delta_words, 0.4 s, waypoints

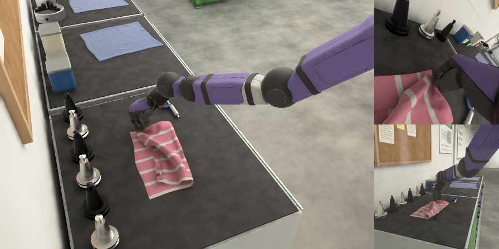R -165 759 888, 0 100 0, -86 0 52, 0, tips 18 50 120, 22 61 123, 5 44 121, -13 49 119, -27 50 106. Base. Camera 1738, -1 64 77, 100 1 0

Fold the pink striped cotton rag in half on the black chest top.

R left 1 down 1 away 1 tipaway 0t502525484i498484495m500494496r500500500l500500500 B500500500
